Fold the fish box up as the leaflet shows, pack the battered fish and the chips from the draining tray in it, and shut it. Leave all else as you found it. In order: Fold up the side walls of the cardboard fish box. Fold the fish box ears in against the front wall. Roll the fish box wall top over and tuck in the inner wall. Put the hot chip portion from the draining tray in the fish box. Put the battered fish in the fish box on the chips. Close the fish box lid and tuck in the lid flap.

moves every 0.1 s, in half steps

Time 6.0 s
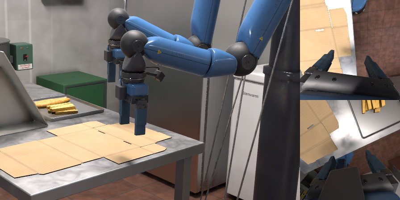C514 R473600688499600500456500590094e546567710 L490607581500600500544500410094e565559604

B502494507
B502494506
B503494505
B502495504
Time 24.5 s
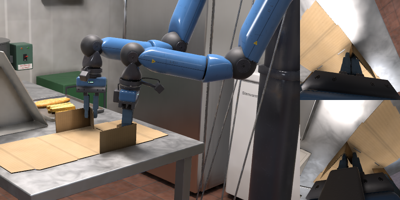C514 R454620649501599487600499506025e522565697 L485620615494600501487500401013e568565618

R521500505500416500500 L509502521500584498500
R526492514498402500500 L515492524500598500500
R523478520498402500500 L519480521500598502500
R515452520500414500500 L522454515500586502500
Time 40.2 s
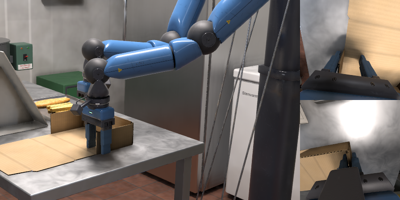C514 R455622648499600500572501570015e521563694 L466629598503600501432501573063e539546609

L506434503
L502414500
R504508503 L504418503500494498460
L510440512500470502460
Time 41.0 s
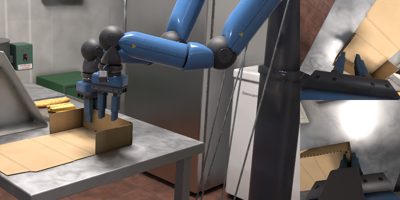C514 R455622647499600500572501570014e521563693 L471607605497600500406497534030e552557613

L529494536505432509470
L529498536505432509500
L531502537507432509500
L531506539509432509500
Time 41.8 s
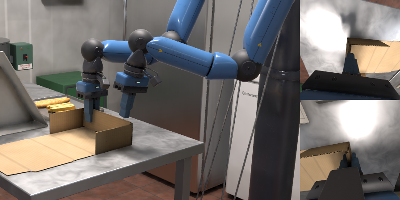C514 R455622648499600500572500570014e521563693 L483610619480598501427486433000e572566618

R504512503 L502524500
R504516503 L500524498500498500500
R504522503 L500530498
R504526501 L500538498
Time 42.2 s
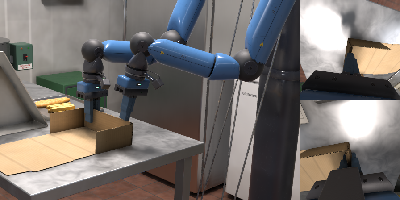C514 R455623648499600500572501570014e521563693 L483612619479598500429485432000e573566619

R502530500 L500542498
R502532500 L500544498
R500534500 L498546498
R500532500
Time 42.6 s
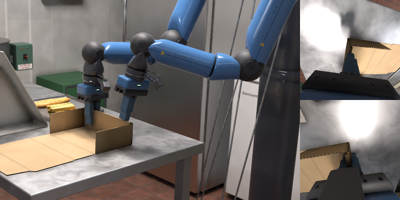C514 R455625648499600500572501570014e520563693 L482612619478598499429484432000e573566619

R500534502 L500548500
R500534502
R498532502
R498528502
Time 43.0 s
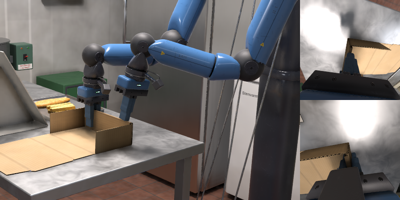C514 R456626648499600500572501569014e520563693 L482612619478598499429483432000e573566619

R498526502
hold
hold
hold
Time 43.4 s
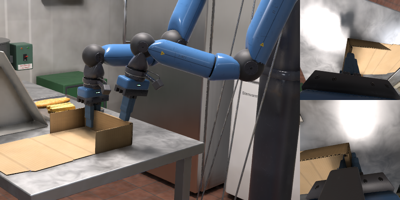C514 R456627648499600500572501570014e520563693 L482612619478598499429483432000e573567619

R498526502
L500548500
R498528502
R498528502
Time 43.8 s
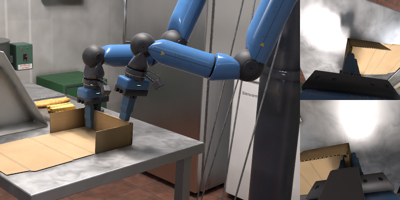C514 R456627648499600500572501569014e520563693 L482612619478598499429483432000e573566619

R498528502
R498530502
hold
hold
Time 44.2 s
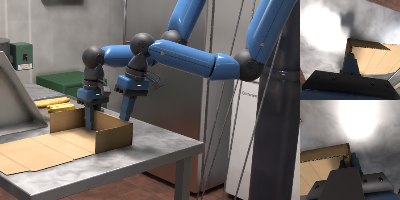C514 R456628647499600500572501570014e520563693 L482612619478598499429483432000e573566619

hold
hold
hold
hold
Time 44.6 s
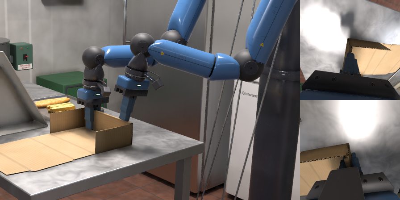C514 R456628647499600500572501570014e520563693 L482612619478598499429484432000e573567619

R498520502 L500548500
R498518502
R498520502 L500550500
R498522502
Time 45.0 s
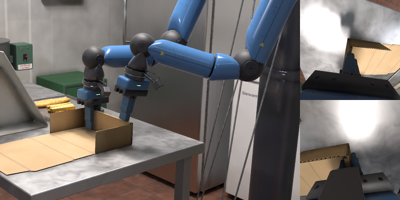C514 R456628647499600500572501570014e520563693 L482612619479598499429484432000e573566619

R498520502
R498516502
hold
hold
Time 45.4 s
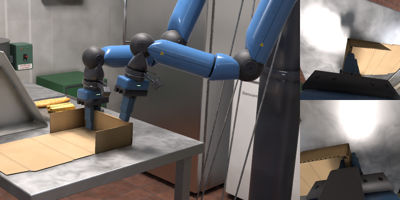C514 R456628648499600500572500570014e520563693 L482612619479598499429484432000e573567619

R498514502
R498512502
hold
R498514502
R498512502
R498510502
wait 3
R498514502
R498516502
R498518502
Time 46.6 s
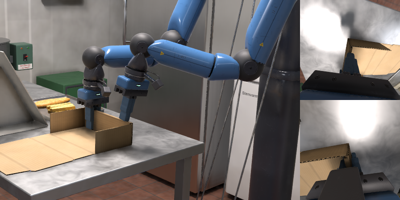C514 R456628648499600500572501569014e520563693 L482612619479598499429484432000e573566619

R498520502
hold
R498522502
hold
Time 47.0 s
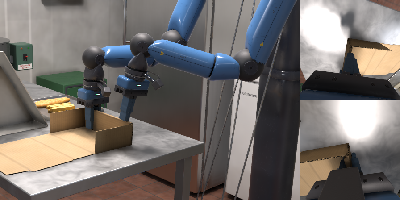C514 R456628648499600500572501569014e520563693 L482612619479598499429484432000e573566619

L500550500
hold
R498522502503498496490
L498550500507502493500
R496522499 L498550498509502491500
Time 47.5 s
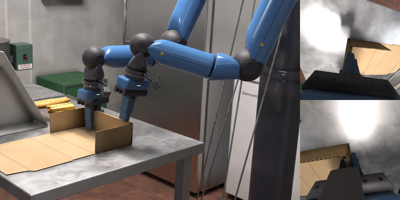C514 R456628648499600500572500570014e520563693 L482612619479598499429484432000e572566619

L498550498512502490500
R494522499 L498550498512502490500
L496548497510502489500
L496548497509500491500
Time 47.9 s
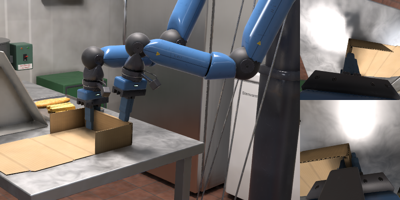C514 R456628648500600501572500570013e519562692 L482612618485599505428492431000e569565618

R494522499
L496548497505502497500
hold
hold
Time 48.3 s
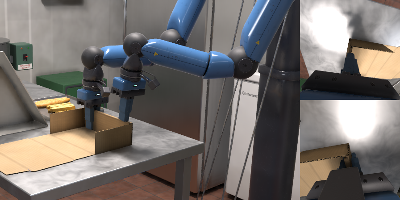C514 R456628648500600501572499570013e519562692 L482612618487599507428495431000e568565617

R494526497 L496550497
R494530497 L496552497
R494534497 L496554497
R492538497 L496556497
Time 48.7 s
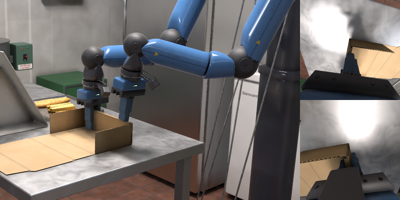C514 R456628648500600501572500569013e519562692 L482612618486599506428494431000e568565617

R492540497
R494542497 L496558497
hold
hold
hold
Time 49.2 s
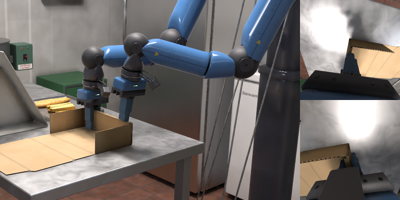C514 R456628648500600500572500569013e519562692 L482612618486599506428494431000e568565617

R496526499 L496542497
R498512502500498498527 L498526500
R498504502 L500508500
R500498502 L502488500
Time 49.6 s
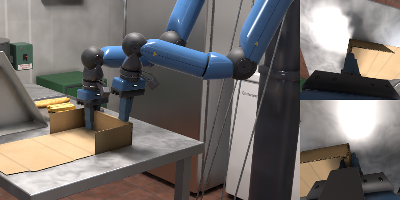C514 R455629647500600501572499570019e521563693 L482612618488599507428496431000e568565617

R501496504 L502470500
R503492505 L502458502
R506488503 L504464503
R502486500 L502476500
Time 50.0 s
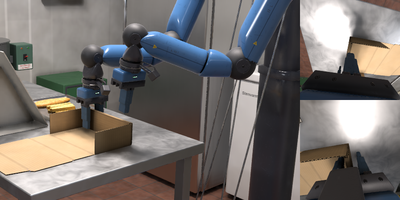C514 R456627648500600501571499570040e521563693 L482605619487599508427496431000e568565617

L498490498
hold
L498502500
hold
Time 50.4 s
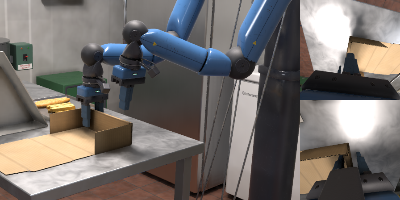C514 R455626648501600501571499570040e521563693 L482603618487599508427496431000e567564617

R502494500 L504498503
R502464500 L504490501
R499434504 L502482498500500500540
R484422524500490500500 L501486494500500500540
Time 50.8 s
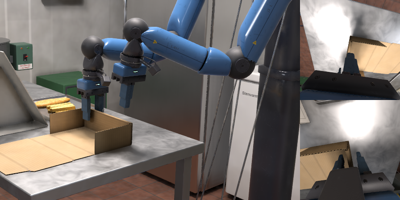C514 R456618648500600500571500570040e521563694 L482601618487599508427496431000e567564617

R467428546500478500540 L501496490500500498540
R452450566500460498540 L502502484500500500540
R442474581500446498540 L505502479502496500540
R437490588500440500540 L507502479510484499540
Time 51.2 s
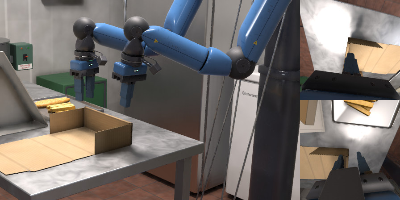C514 R446606662501600500549500587050e516562697 L483600615488599509428497430000e567564616

R439500588502438500540 L505502482518470499540
R437506586502438500530 L505502480521462497540
R437512586500438502500 L505502480523462497535
R439518586500438502500 L505500482523462497500
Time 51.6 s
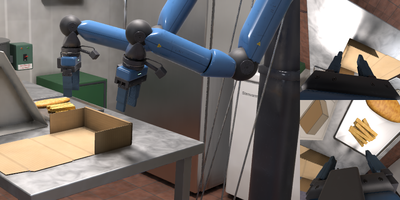C514 R434607679501600500510500600094e508559703 L484600611486597518445508417046e569565613

R444524581500438500500 L505500482523460495500
R454526564500438500500 L505502482523460493500
R470526542502444502500 L505502482521464493500
R485516520502466502500 L504502488515478496500
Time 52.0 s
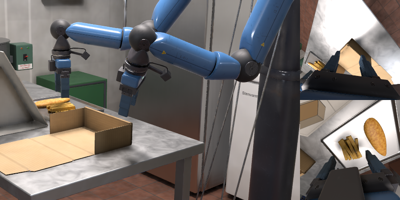C514 R422613695501600500460500591094e501556707 L485601607482593532476527407060e570565610

R497504506500488502500
hold
hold
hold
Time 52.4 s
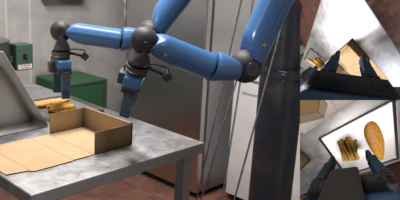C514 R422613696500600500455500589094e501556707 L485601606482592534479530407060e570565609

hold
R501522494500502500500
R503542490500504500500
R503552492500506500500
